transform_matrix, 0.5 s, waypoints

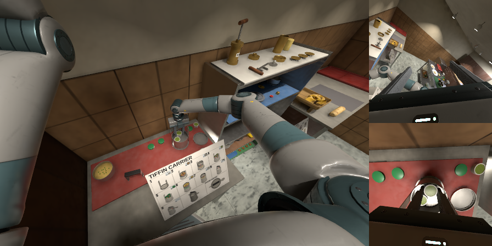R 661 -123 88, 0 0 -100, 4 -100 0, 41. L 342 -87 990, -23 -94 -24, -63 -5 77, 128. Head -15 48. Camera 134 -21 806, 64 -17 -75, -26 -97 0
right matrix: 0.999 0.044 0.003 0.661 0.044 -0.999 0.000 -0.123 0.003 0.000 -1.000 0.088; gripper: 0.041
left matrix: 0.740 -0.631 -0.232 0.342 -0.335 -0.046 -0.941 -0.087 0.583 0.775 -0.245 0.990; gripper: 0.128
head: -0.261 0.836

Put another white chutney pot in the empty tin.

right matrix: 0.999 0.045 0.002 0.660 0.045 -0.999 0.001 -0.121 0.002 -0.001 -1.000 0.083; gripper: 0.037
left matrix: 0.740 -0.631 -0.232 0.342 -0.335 -0.046 -0.941 -0.088 0.583 0.775 -0.245 0.990
